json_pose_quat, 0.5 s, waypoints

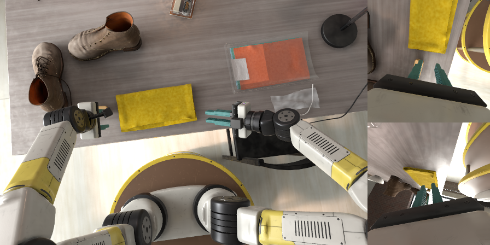R 411 -150 86, 28 78 -56, -90 0 -44, 18. L 448 228 82, 15 -6 -99, -99 4 -16, 39. Camera 302 -43 942, 11 -1 -99, -13 -99 0
{"right": {"position": [0.411, -0.150, 0.086], "rotation": [0.443, -0.688, 0.553, 0.155], "gripper": 0.018}, "left": {"position": [0.448, 0.228, 0.082], "rotation": [0.034, -0.687, 0.722, -0.075], "gripper": 0.039}}

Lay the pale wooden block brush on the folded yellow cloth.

{"right": {"position": [0.397, -0.194, 0.155], "rotation": [0.446, -0.686, 0.553, 0.157]}, "left": {"position": [0.496, 0.290, 0.071], "rotation": [0.000, -0.669, 0.743, 0.000], "gripper": 0.096}}
